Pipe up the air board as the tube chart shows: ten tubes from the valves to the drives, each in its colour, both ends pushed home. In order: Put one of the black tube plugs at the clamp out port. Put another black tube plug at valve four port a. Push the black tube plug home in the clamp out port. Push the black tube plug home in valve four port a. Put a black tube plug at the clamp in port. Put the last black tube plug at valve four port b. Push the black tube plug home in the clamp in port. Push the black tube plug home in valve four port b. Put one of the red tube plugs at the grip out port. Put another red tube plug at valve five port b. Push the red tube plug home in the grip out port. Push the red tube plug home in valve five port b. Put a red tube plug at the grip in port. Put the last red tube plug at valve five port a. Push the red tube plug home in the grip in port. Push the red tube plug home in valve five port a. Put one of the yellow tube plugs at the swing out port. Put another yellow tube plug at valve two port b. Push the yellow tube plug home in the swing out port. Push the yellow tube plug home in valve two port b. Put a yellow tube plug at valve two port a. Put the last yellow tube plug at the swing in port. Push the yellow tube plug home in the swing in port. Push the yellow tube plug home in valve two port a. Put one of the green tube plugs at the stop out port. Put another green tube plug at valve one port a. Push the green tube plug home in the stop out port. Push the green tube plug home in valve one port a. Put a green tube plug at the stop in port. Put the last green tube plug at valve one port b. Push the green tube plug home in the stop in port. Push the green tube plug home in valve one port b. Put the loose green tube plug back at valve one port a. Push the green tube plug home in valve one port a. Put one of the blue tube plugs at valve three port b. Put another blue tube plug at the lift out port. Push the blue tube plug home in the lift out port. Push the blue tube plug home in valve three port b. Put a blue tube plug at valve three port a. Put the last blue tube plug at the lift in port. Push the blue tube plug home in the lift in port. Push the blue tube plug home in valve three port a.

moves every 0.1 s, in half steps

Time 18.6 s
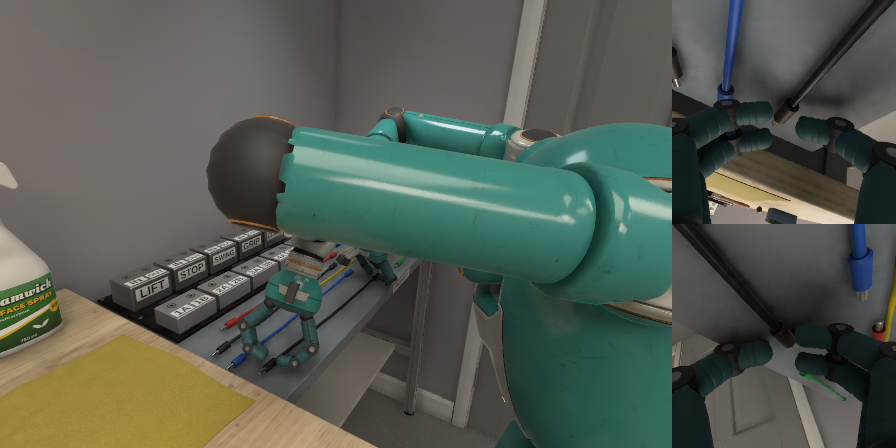C518 R528594451525586544445475580016t500483629i512516630m488516630e536513488 L479595370471586459596525484016t500517630i512484630m488484630e488511327

R500514500 L500518500
R500508500 L500510500
R500506500
hold
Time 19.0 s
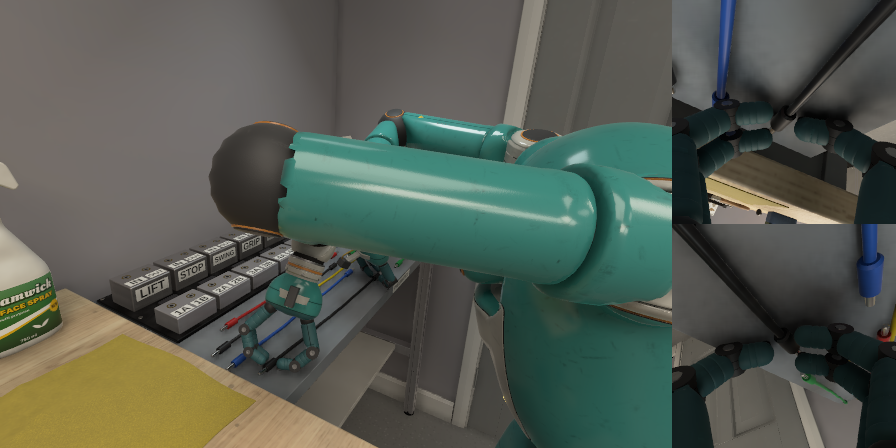C518 R529595450525586544444476580015t500484628i512516630m488516630e536514488 L479596370471586459596524484015t500516629i512484630m488484630e488512328

Rt500499501 L499506498500498500500
R498504501t500498502
Lt500502501
Lt500502502
Rt500498502 L500502500
L500500500t500503502
Rt500497502 L500502500e502494504
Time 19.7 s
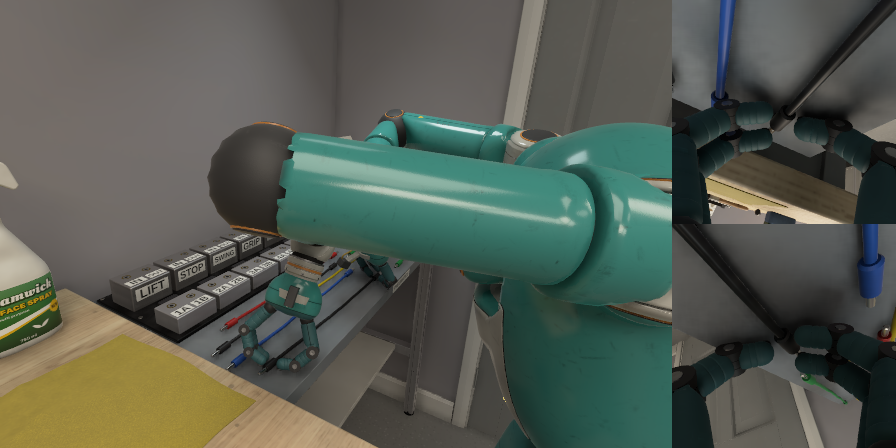C518 R529595450525587543444476580015t500484629i512516630m488516630e536514488 L479596370472587459596524485015t500516629i512484630m488484630e488512327

L499506498
Rt500497502 Lt500503502
hold
Rt500503501i500496500m500496500 Lt500498501i500504500m500504500
Rt500504500i500495500m500495500 Lt500496501i500505500m500505500
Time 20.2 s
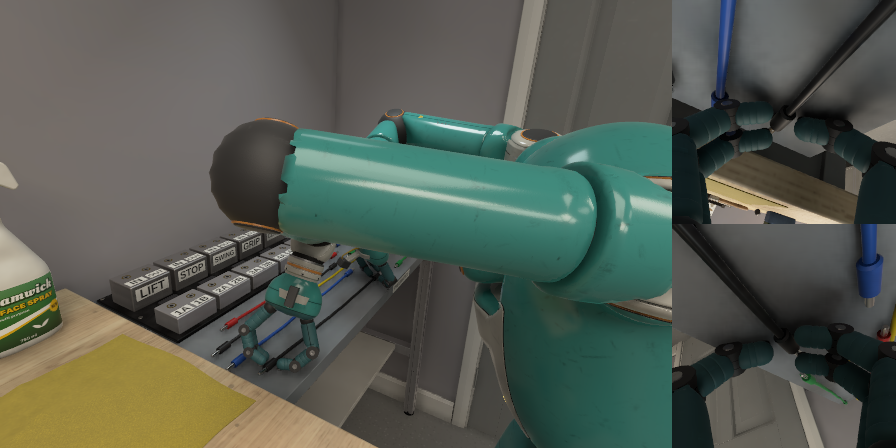C518 R529595450525587543444476580014t500484629i512515630m488515630e536514488 L479596370472587459596524485014t500516629i512485631m488485631e488511328

Rt500505500 Lt500496501i500505500m500505500
Rt500504500i500495500m500501500 Lt500496500i500505500m500499500
Rt500503500i500495500 L497506499t500502500i500505500
Rt500501499i500498499m500498499 Lt500501500i500501500m500501500
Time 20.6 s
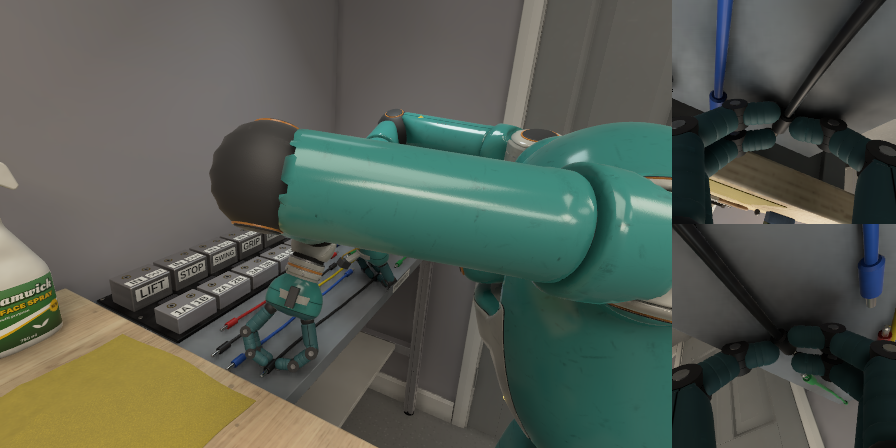C518 R529595450525587543444476580007t500488629i512511631m488513631e536514488 L479596370472587459596524485007t500513629i512489631m488487631e488511328

Rt500507495i500493496m500491496 Lt500498499i500502499m500504499
Rt500513490i500489493m500486493
Rt500514490i500487492m500487493 Lt500497499
Rt500515490i500486492
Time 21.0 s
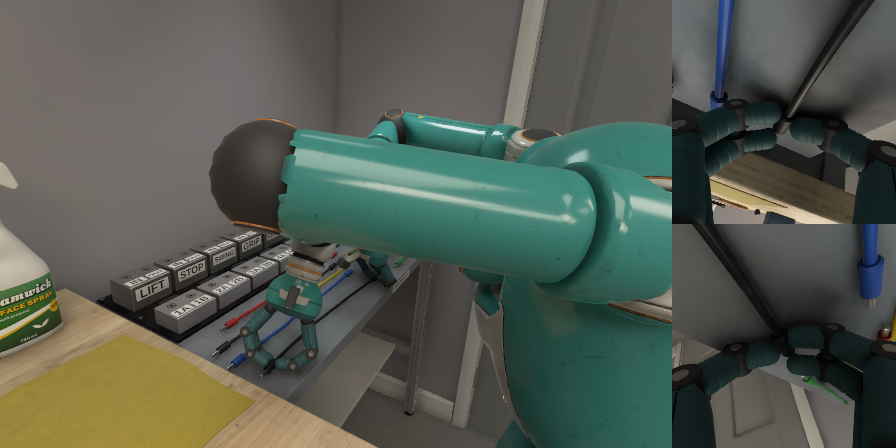C518 R528596450525586544445476580004t500489629i512510630m488509629e536514488 L479596370471587459596524485007t500513629i512490630m488487631e488511328

Rm500489495
Rm500490495
Rt500515489 Lt500496498i500503499m500504498
hold
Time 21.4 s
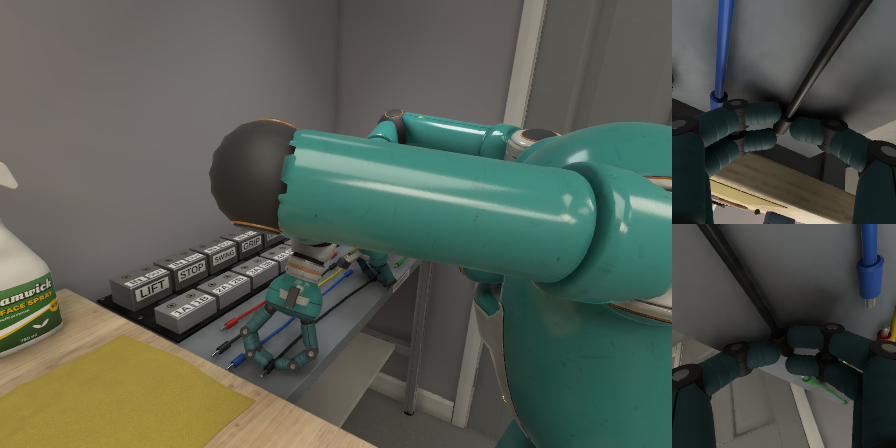C518 R528596450525586544445475580003t500489629i512510630m488508629e536514488 L479596370471587459596524485007t500513629i512490630m488487631e488511328

Lt500495498m500505498
R501504502500500500500
L500504500t500494497i500505498m500506498
R498498501 L500500500
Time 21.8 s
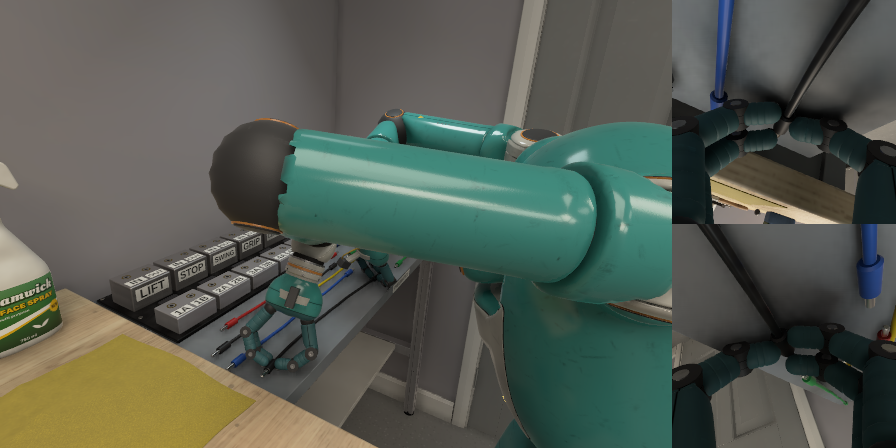C518 R528596450524587544445475580003t500489629i512510630m488508629e536514488 L479596370471587459596524485006t500512629i512490630m488488630e488511328

R498492501 L500494500
R497482499t500514490m500491496 L504480498t500493496i500506497m500506497
R496472495500498500500t500511492i500490494m500494498 L507468496502496499500t500492495i500507497m500506497
R488462488496490502500 L515458486504490498500t500491495i500508496m500504499
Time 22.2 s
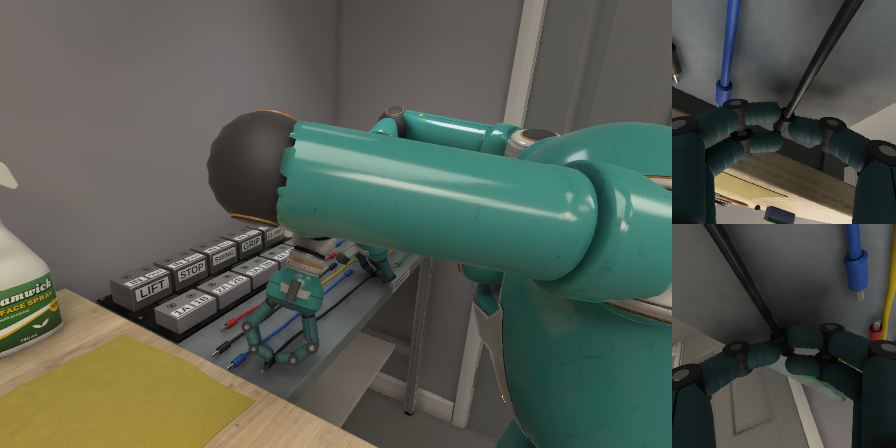C518 R528592450524587544444475579003t500489629i512510630m488508629e537512488 L480593369472587459596524486003t500512629i512490631m488493628e488509326

R477454480495484503500 L523454475504486498500t500491494i500510495m500501501
R467450474493478504500 L533448462507480496500t500490494i500511494
R460450468492472502500 L539448452509474496500
R460454468492470502500 L538454450509472496500t500489493i500513493m500501501
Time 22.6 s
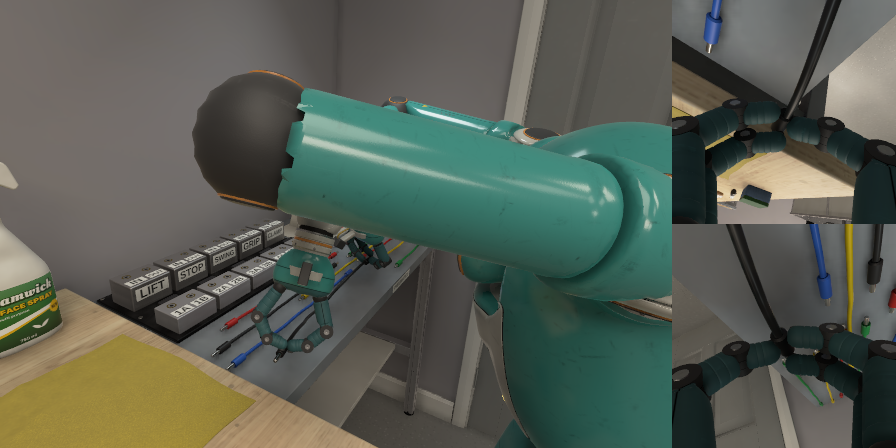C518 R521582445515589542433478571003t500489629i512510630m488508629e536506486 L487582362479589460597523501002t500511630i512489631m488495628e490502316

R464462473493474504500 L534462457508476494500t500488492i500514492m500502501
R472474480493482504500 L527472469505482496500i500515492
R482484486495488503500 L517482480503488496500t500487491i500516491
R490492494 L509492491i500516490
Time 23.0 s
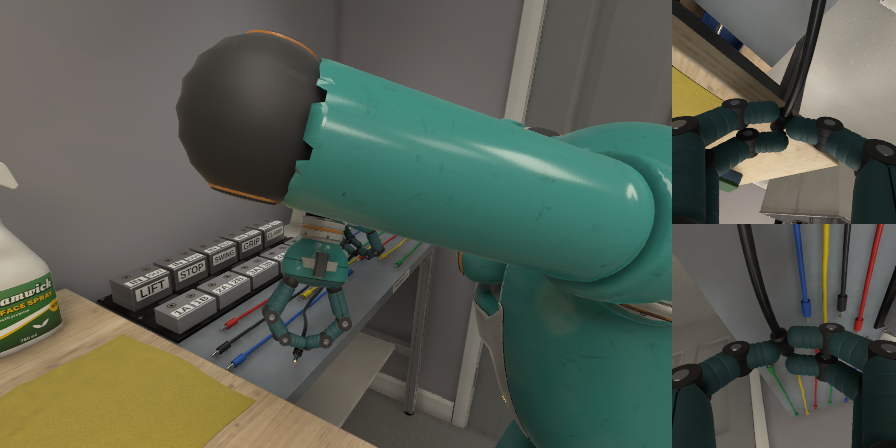C518 R515575440507592539423480561003t500489629i512510630m488508629e535503484 L493575355487592462597520516000t500510630i512489632m488496628e492498306

R497498499500498500500 Lt500488491m500499501
R500500500
Lm500499502
hold
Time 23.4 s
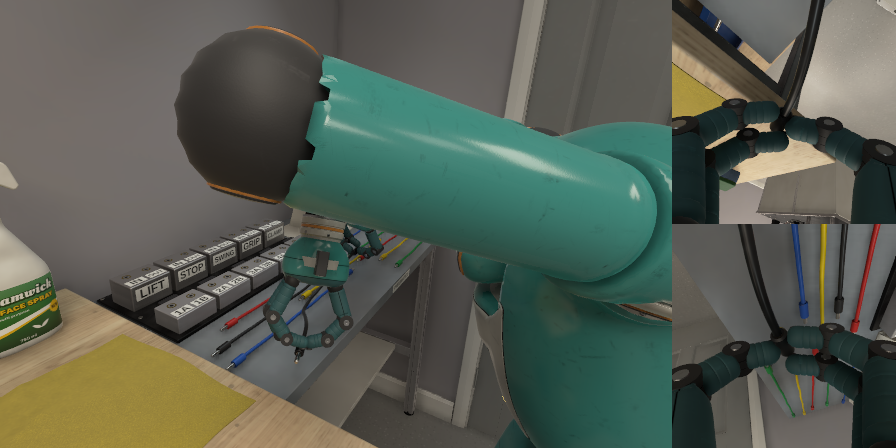C518 R514575440507592539423480560003t500489629i512510630m488508629e535503484 L493575354488592462597520516000t500510630i512489632m488497628e492498306

hold
hold
Ri500489494m500495499
Li500517489m500498502
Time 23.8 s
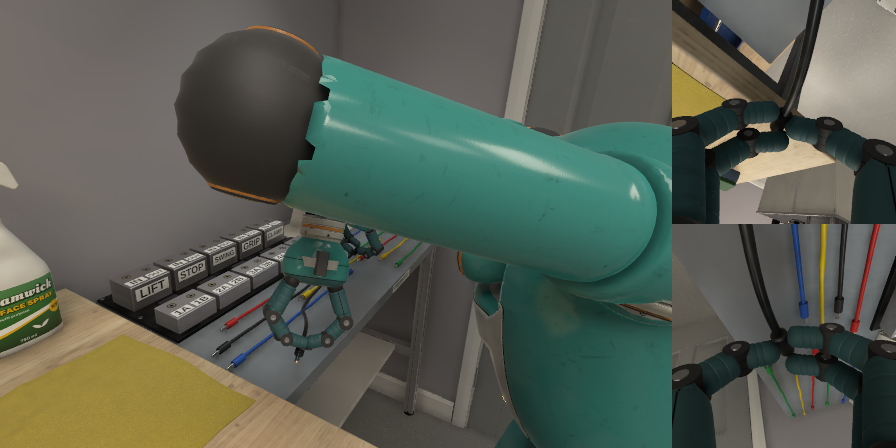C518 R514575440507592539423480560003t500489629i512510630m488508630e535503484 L493575354488592462597519516000t500510630i512489632m488497628e492498306

hold
hold
Lt500488490m500497503
hold
hold
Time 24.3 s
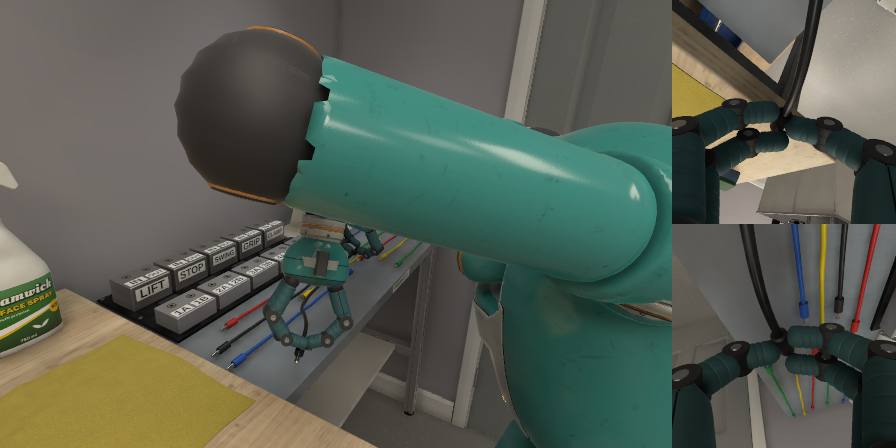C518 R514575440507592539423480560003t500489629i512510631m488508630e535503484 L493575354488592462597519516000t500510630i512489632m488496629e492498306

hold
hold
Li500518488m500496504
hold
hold
